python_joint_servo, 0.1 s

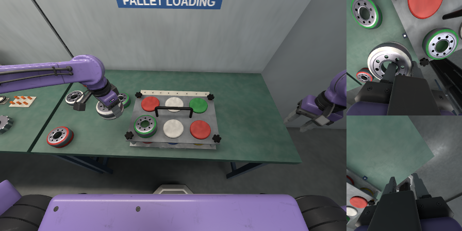R joints 147 105 48 117 -43 -138 103, 372 -469 194, 0 0 -100, -56 -83 0, 48. L joints 143 51 36 119 -43 -83 32, 441 246 183, 0 1 -100, -64 -77 -1, 40. Torso joints 804. Base. Head 0 57. Camera 121 1 646, 54 0 -84, 0 -100 0
right.servo_j([2.560, 1.838, 0.837, 2.048, -0.754, -2.404, 1.798])
right.gripper.move(0.048)
left.servo_j([2.487, 0.895, 0.625, 2.069, -0.752, -1.443, 0.557])
left.gripper.move(0.040)
torso.move(0.804)
base.move(0.000, 0.000, 0.000)
head.move(0.001, 0.999)

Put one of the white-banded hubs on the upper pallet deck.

right.servo_j([2.560, 1.840, 0.839, 2.048, -0.752, -2.406, 1.798])
left.servo_j([2.474, 0.705, 0.734, 2.094, -0.661, -1.373, 0.685])
left.gripper.move(0.028)
